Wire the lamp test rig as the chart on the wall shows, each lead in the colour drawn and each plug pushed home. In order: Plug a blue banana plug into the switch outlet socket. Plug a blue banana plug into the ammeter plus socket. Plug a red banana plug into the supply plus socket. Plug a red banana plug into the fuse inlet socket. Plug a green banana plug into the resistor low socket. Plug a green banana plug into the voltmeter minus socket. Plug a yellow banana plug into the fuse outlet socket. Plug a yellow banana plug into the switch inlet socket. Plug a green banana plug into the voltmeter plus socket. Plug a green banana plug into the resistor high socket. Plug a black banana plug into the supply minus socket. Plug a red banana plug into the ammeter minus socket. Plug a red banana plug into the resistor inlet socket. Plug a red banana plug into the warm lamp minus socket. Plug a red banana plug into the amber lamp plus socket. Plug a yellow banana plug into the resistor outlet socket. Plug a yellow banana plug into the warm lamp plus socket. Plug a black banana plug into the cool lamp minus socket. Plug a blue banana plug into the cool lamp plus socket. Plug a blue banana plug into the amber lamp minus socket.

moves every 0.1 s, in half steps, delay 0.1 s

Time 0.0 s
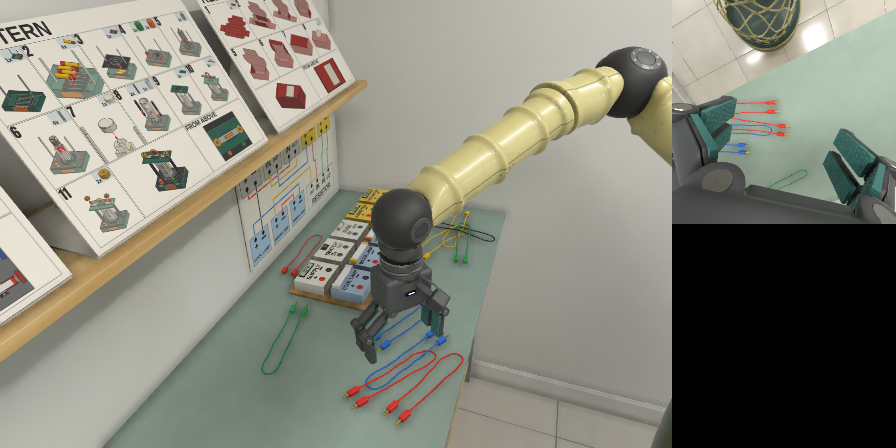C530 R518638397500600500409500458112e619553456

hold
B505500506
B516500520
R496502502 B530501537
B540502551
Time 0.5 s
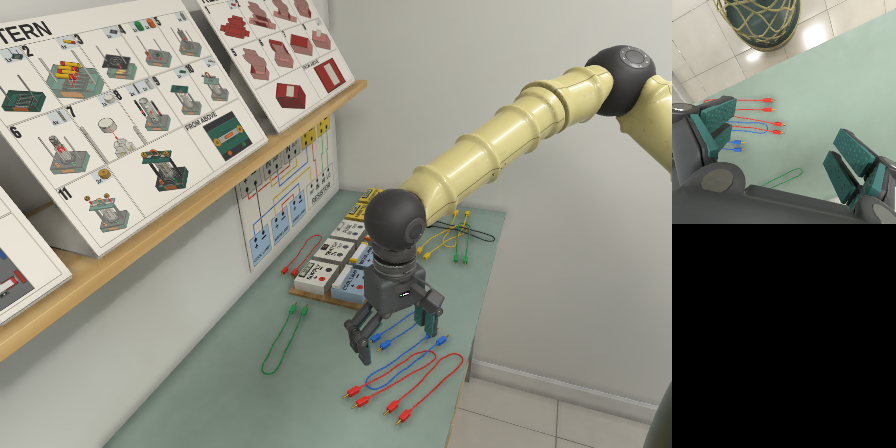C530 R513637396499600500411500454112e614553459

R494504501 B545502557
B545502555
B539502548
B527501533
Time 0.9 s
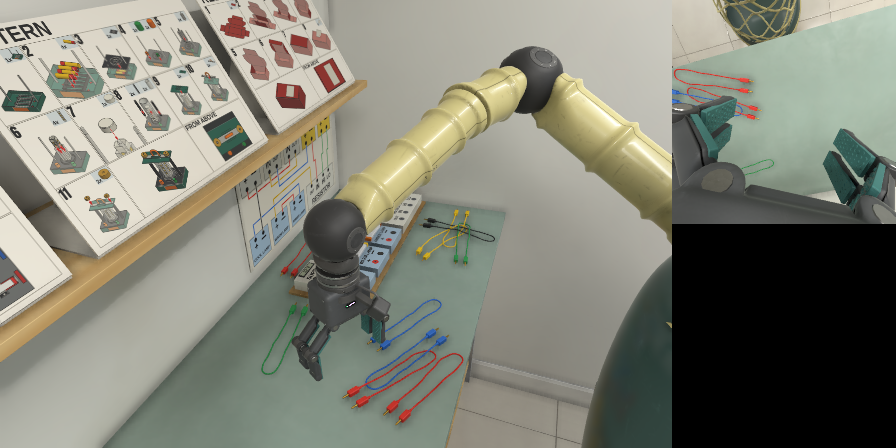C530 R490638391500600500421500438112e576553471

B512500514
R508496499
hold
hold
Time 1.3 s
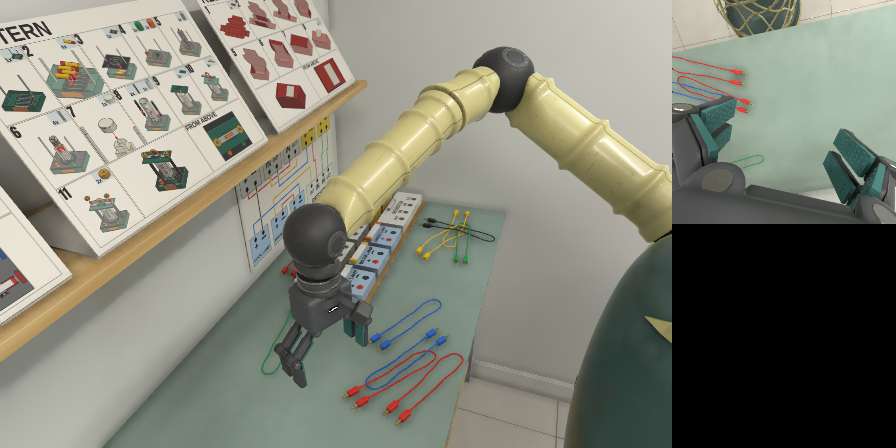C530 R488637390500600500423500437112e571553472

hold
hold
hold
R500498500
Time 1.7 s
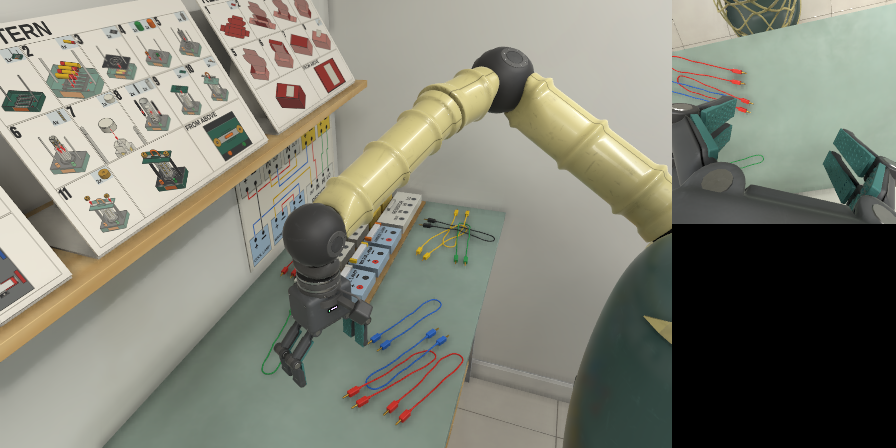C530 R488638390500600500423500437112e571553472

R498500500
hold
R502500502
R511506513500506500500
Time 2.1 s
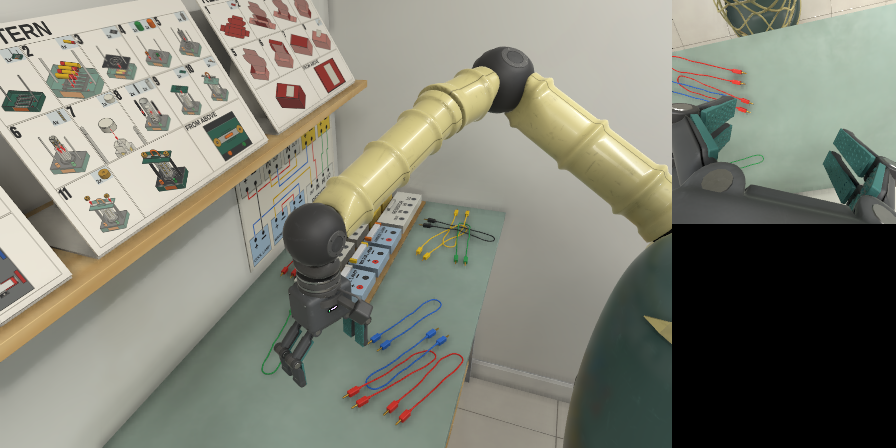C530 R488638390500600500423500437112e571553472

R525512528500512500491
R543518548500524500500
R559526566500534500483
R573532581502544502500
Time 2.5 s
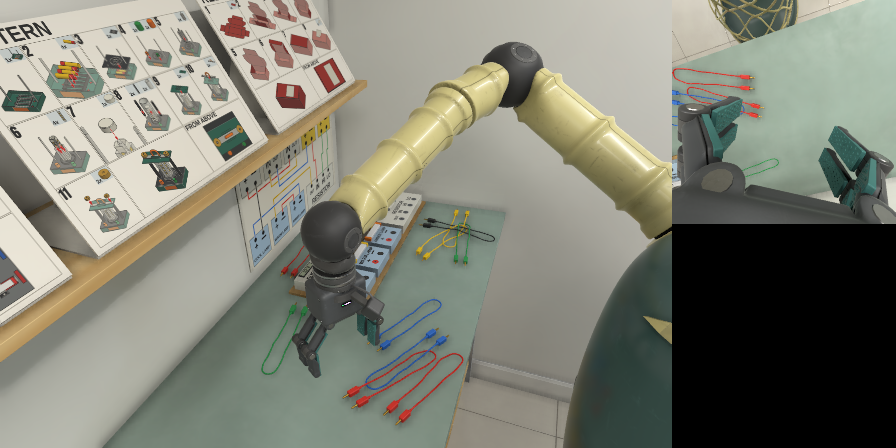C530 R495641398500600500415500448100e577552477

R582538590502552502487e587476547
R584538592502556500500
R582540592502558498488
R580542592502556498500
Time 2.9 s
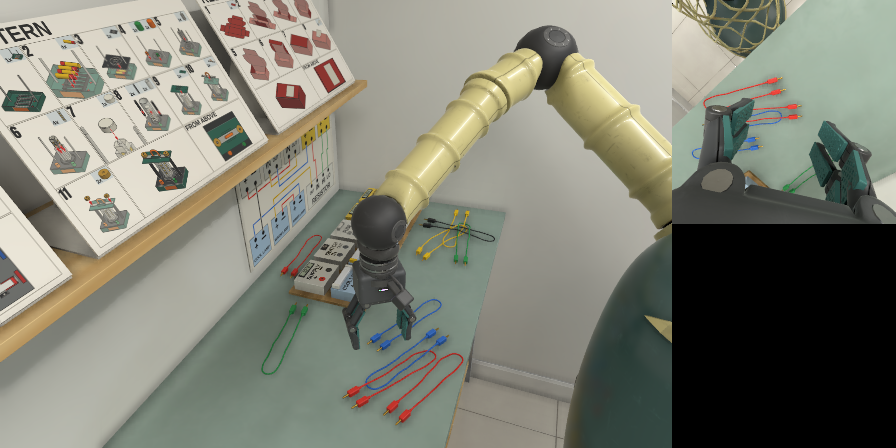C530 R512650418499600501401499486079e595548488

R578546590502556498488
R576550591504556500500
R576556589504556498488
R571560581502556498500
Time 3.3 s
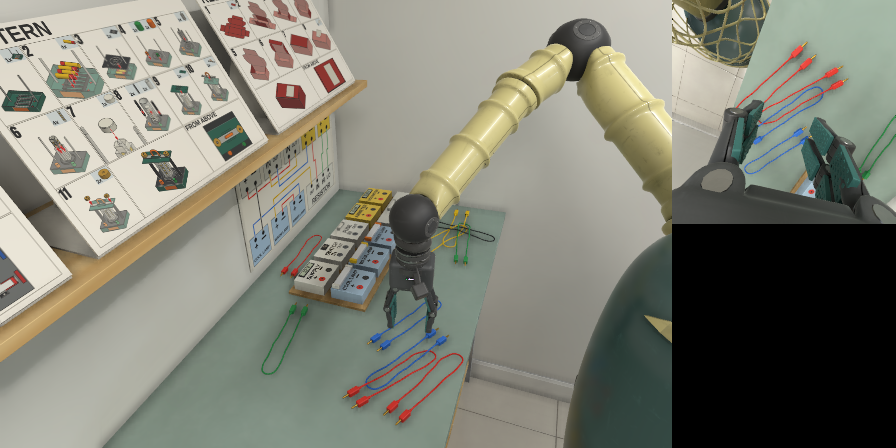C530 R532662440501600503406500534052e619548499

R562564572502556498489
R550570559504554498500
R537572544504548498495
R521568526502538498500
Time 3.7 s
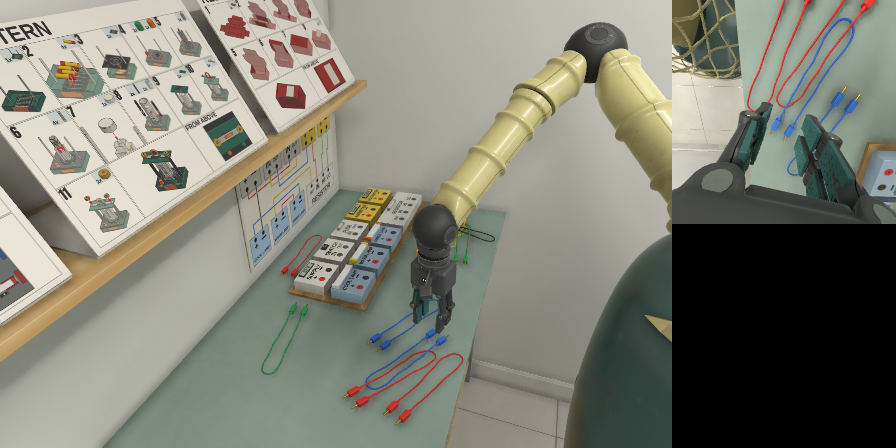C530 R543676453503600503425500566039e626551502

R509558511502528500500
R502542502502516500500
R500528496
R500514496500502500500
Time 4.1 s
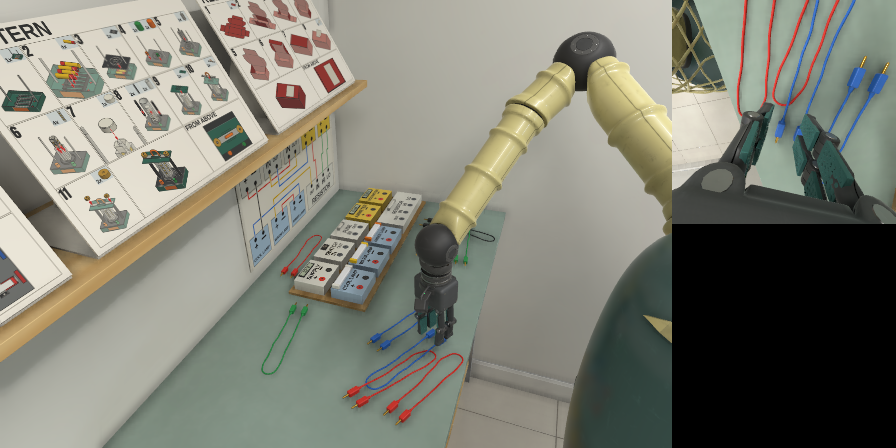C530 R545688455504600503438500578037e621555504

R500504498500500500503
R500498500500500500503
R500498500500500500497
hold
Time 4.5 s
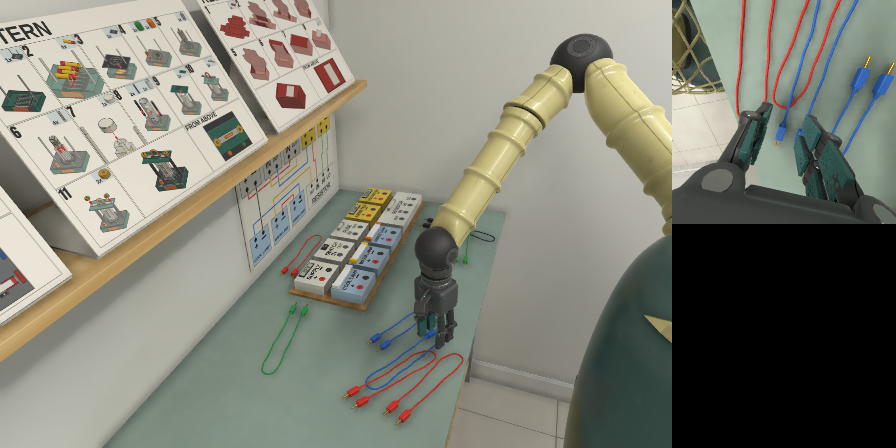C530 R545688455504600503438500579038e621556504

hold
R500500498500500500486
R500504498
R500510496500498500500
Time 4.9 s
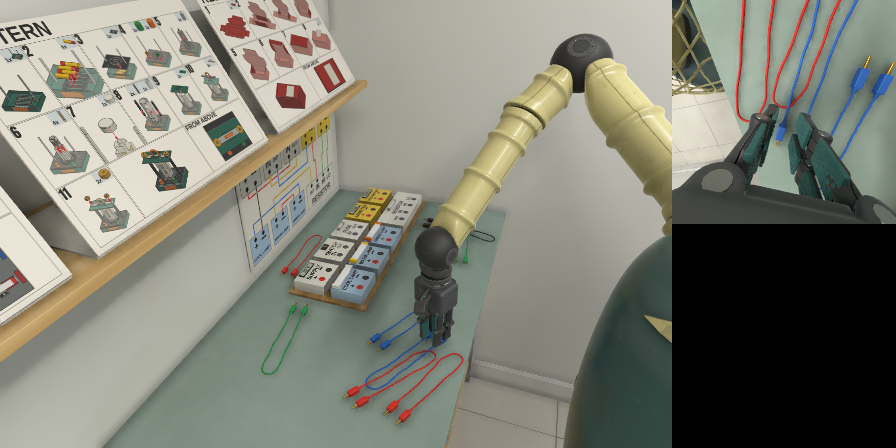C530 R545688455504600503438500579022e621556504

R498512496
R498510496
R500508498
R500510500
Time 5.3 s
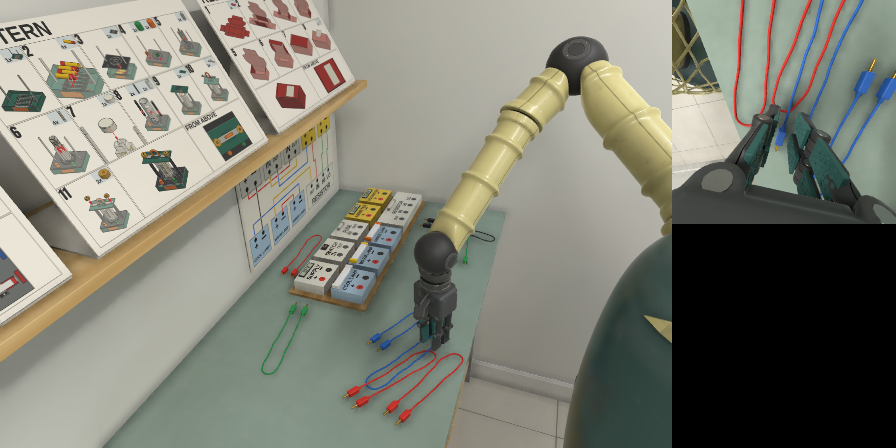C530 R544691454504600503437500578022e619557504

R500510500
R500510500
R500510498
R502510498
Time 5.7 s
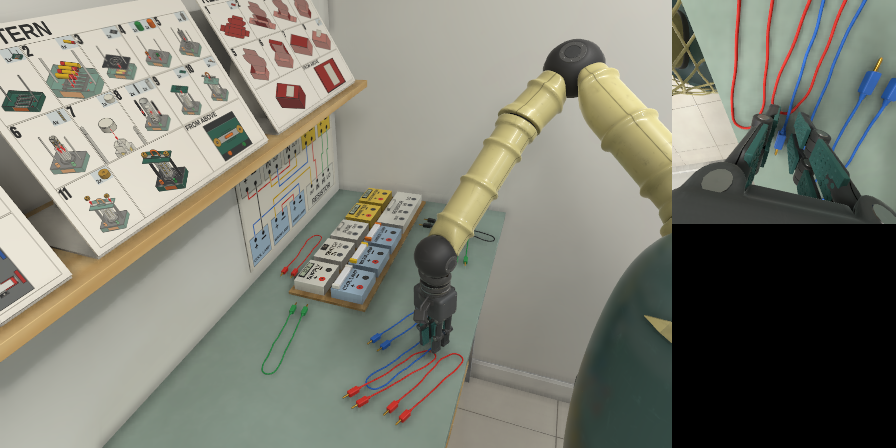C530 R544693454504600503437500578022e618558505

R500510500
R500510500
R500510500
R498510498
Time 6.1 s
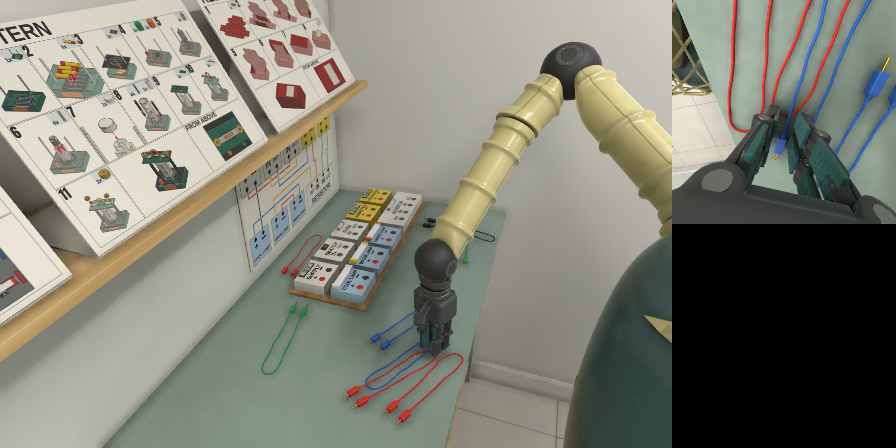C530 R545696454504600503438500578022e617559505

R498510498
R500500500
hold
hold
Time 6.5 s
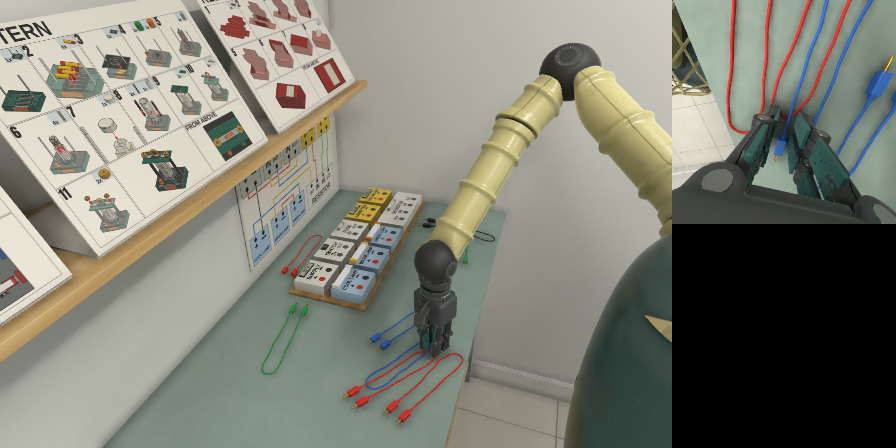C530 R545696454504600503437500578022e617560505

hold
hold
hold
R498500498500500500478
hold
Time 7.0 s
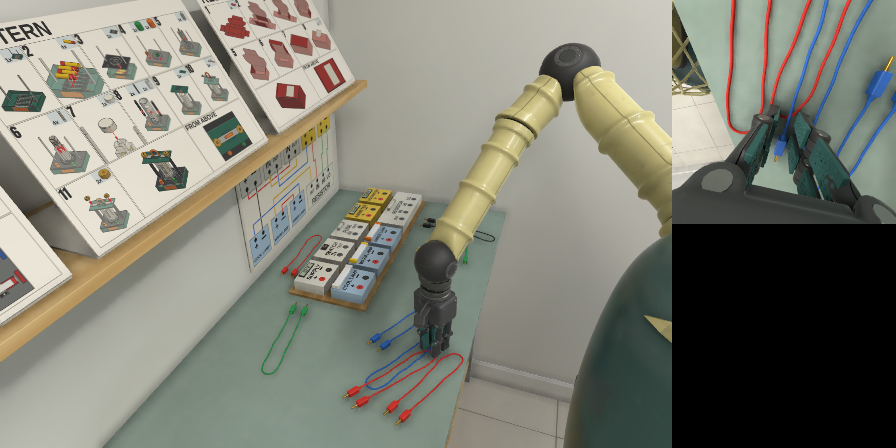C530 R544696454504600503437500578022e616560505

R498500498502498500500
R500500500
R500500500500500500500
hold
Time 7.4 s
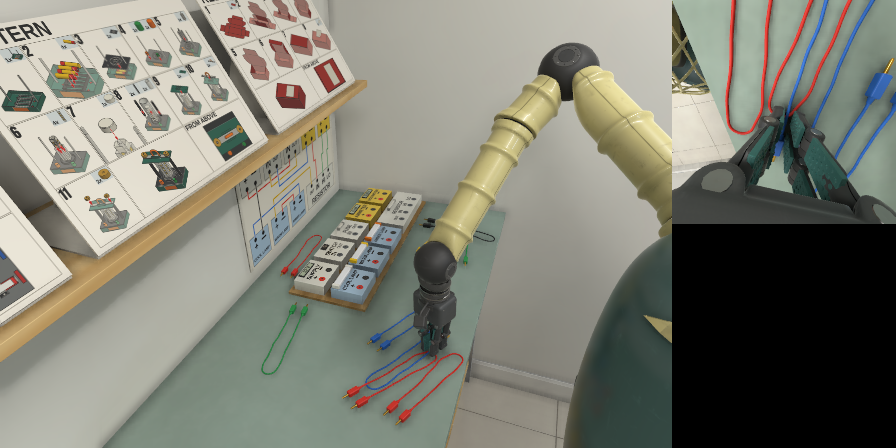C530 R544696454504600503437500578011e616560505

hold
hold
hold
R500482500
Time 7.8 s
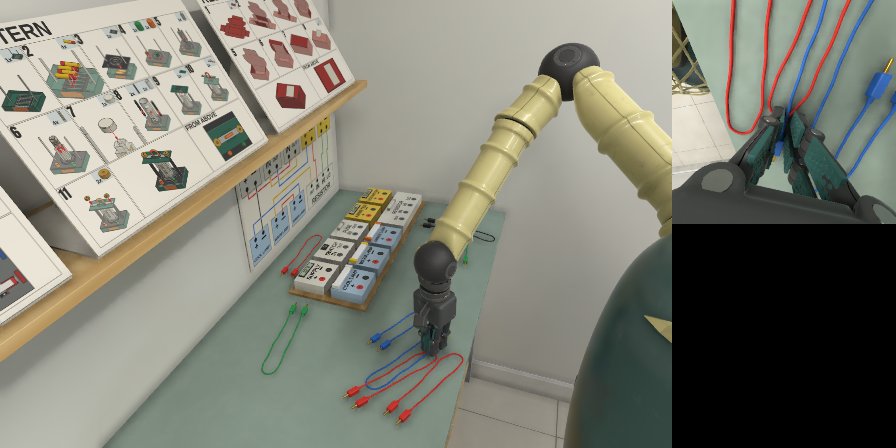C530 R544696454504600503437500578011e616560505

R500462502
R498440498500502502500
R493424493498504502500
R487416487496504502500
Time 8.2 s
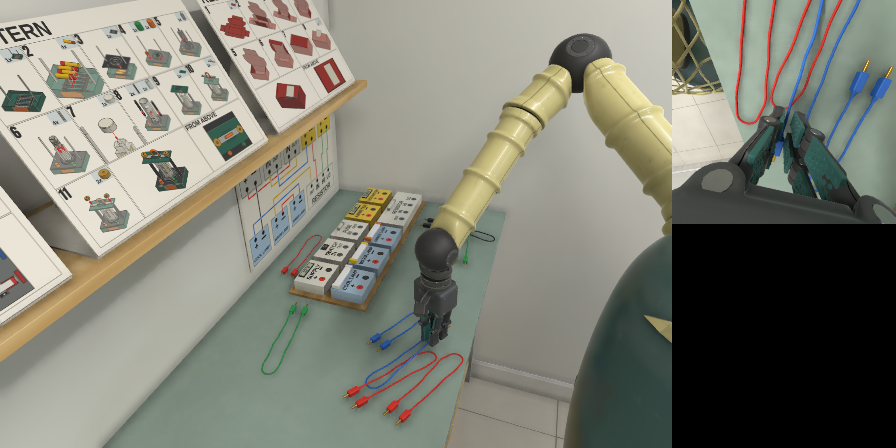C530 R544684454503600503438499579011e623553503

R484414484494506505500
R480412482495510507500
R480412480493512509500
R478414478493514509500
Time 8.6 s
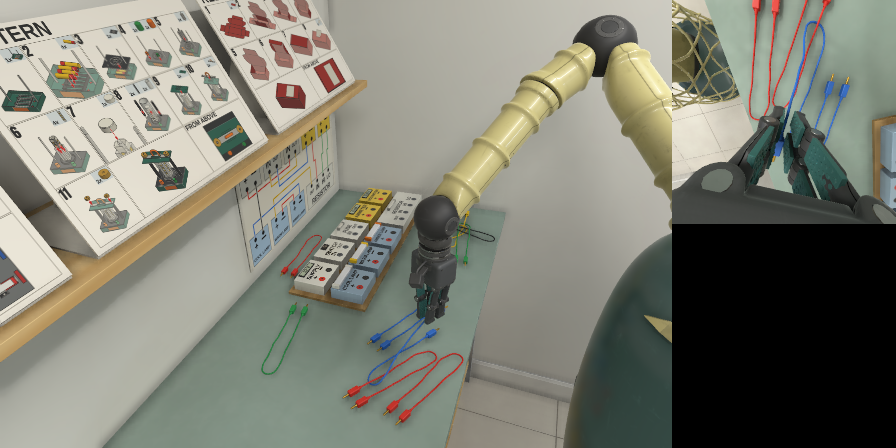C530 R540667451499600500443499582011e629547501

R474416479493514509500
R471416477493512511500
R471416475493512511500
R469414473493512511500
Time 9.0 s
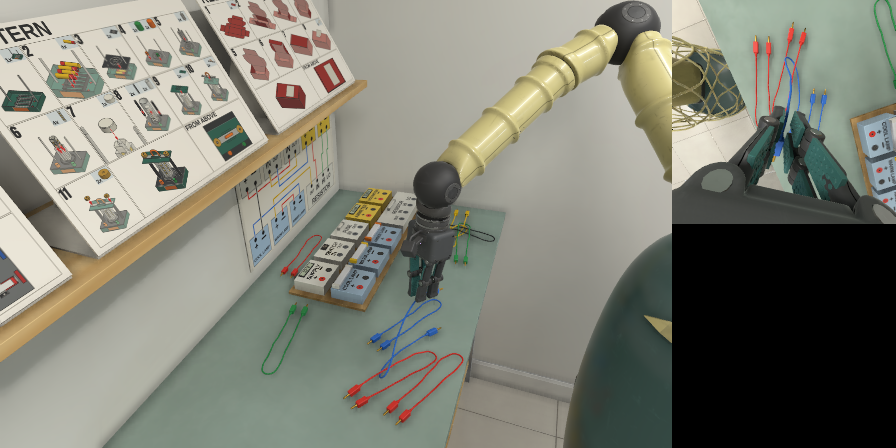C530 R535648446490599495451500587011e637541498

R469418471495512511500
R471420471495514511500
R471420471495514511500
R471422471495512511500
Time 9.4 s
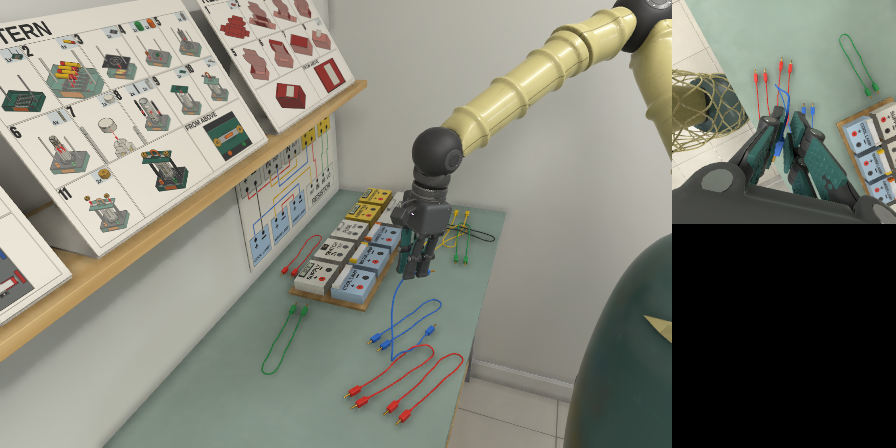C530 R527627439481598493462499592011e641533492

R471424471495512513500
R471422471495512513500
R473422471495512511500
R471420471495512513500
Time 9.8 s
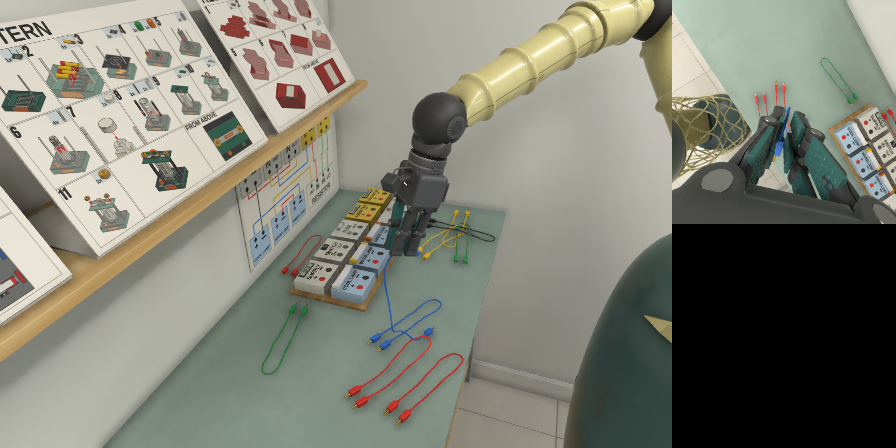C530 R521610432472596492470500596011e643527487

R469420469495512513500
R468420467497512512500
R470422467497512510500e502464460
R472424465497510510500
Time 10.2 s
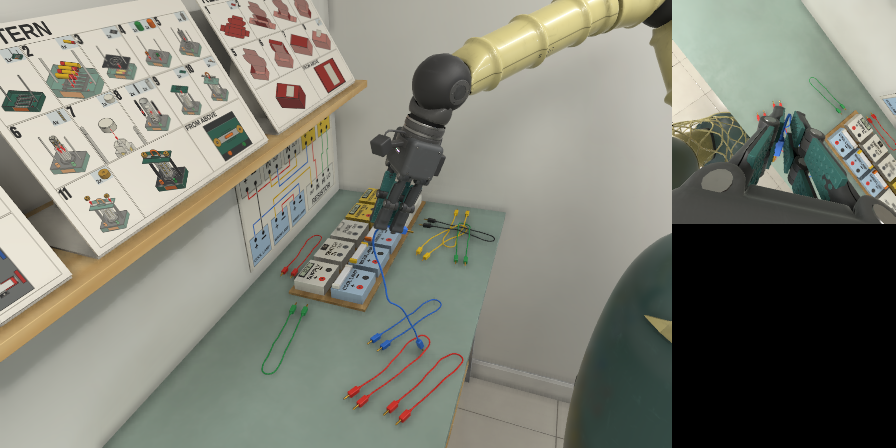C530 R514592425463593492480500598011e644520479

R474430465499508508500
R477440472
R479452476500502502500
R484466484
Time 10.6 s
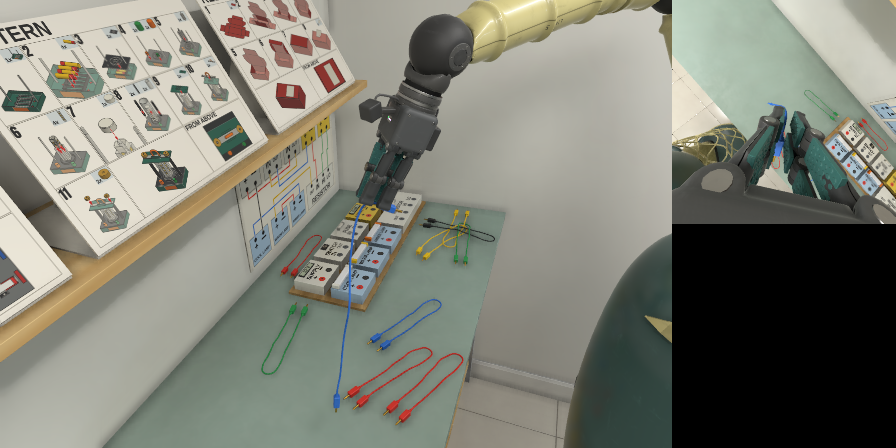C530 R510580419459591493483500599011e642516474

R491476489
R497486492
hold
hold
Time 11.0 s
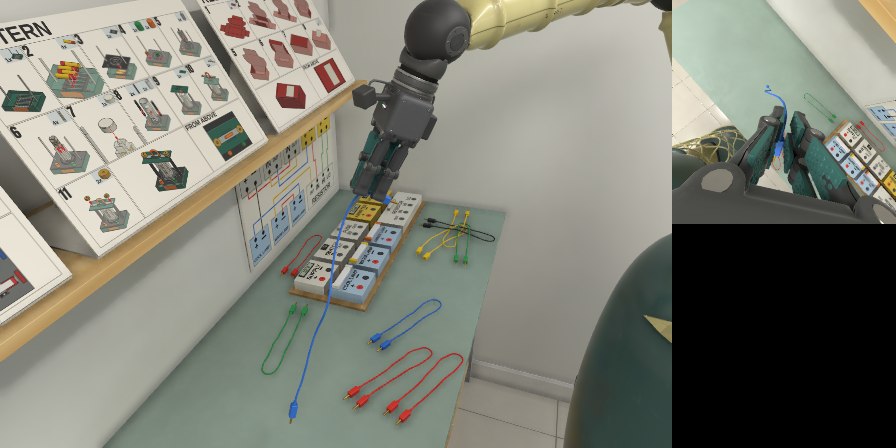C530 R508575417459591494484500599011e640514471

hold
hold
hold
hold
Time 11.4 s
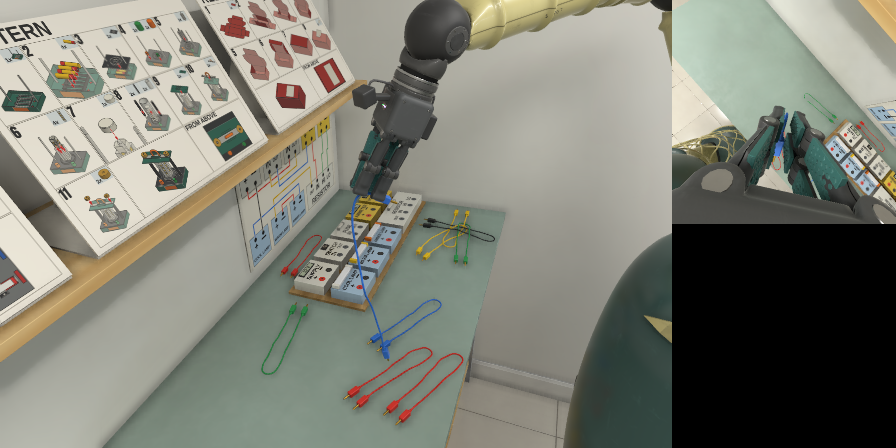C530 R508575417459591494484500599011e640514471

hold
hold
hold
hold
